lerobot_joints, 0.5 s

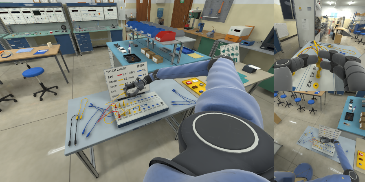R joints 72 80 -100 89 -14 66 141, 690 -500 166, 18 96 -22, 98 -18 -1, 1, tips 0 -14 159, 15 6 160, -15 12 161. Torso joints 730. Base. Head -44 38. Camera 116 -70 758, 56 -55 -62, -70 -71 0
{"j1.pos": 72.2, "j2.pos": 80.3, "j3.pos": -99.6, "j4.pos": 88.6, "j5.pos": -13.6, "j6.pos": 66.0, "j7.pos": 141.0, "grip.pos": 1, "thumb_x.pos": 0.0, "thumb_y.pos": -14.4, "thumb_z.pos": 159.4, "index_x.pos": 15.2, "index_y.pos": 5.7, "index_z.pos": 160.5, "middle_x.pos": -15.2, "middle_y.pos": 12.4, "middle_z.pos": 161.0, "t1.pos": 730.3, "forward.pos": 0.0, "left.pos": 0.0, "turn_left.pos": 0.0, "pan.pos": -44.5, "tilt.pos": 38.1}

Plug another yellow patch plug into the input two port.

{"j1.pos": 65.6, "j2.pos": 77.4, "j3.pos": -101.2, "j4.pos": 83.9, "j5.pos": 0.5, "j6.pos": 69.3, "j7.pos": 146.4, "grip.pos": 0, "thumb_x.pos": 0.0, "thumb_y.pos": -1.4, "thumb_z.pos": 151.4, "index_x.pos": 15.2, "index_y.pos": -3.8, "index_z.pos": 154.4, "middle_x.pos": -15.2, "middle_y.pos": 0.4, "middle_z.pos": 155.0, "t1.pos": 728.9, "forward.pos": 0.0, "left.pos": 0.0, "turn_left.pos": 0.0, "pan.pos": -44.4, "tilt.pos": 38.1}
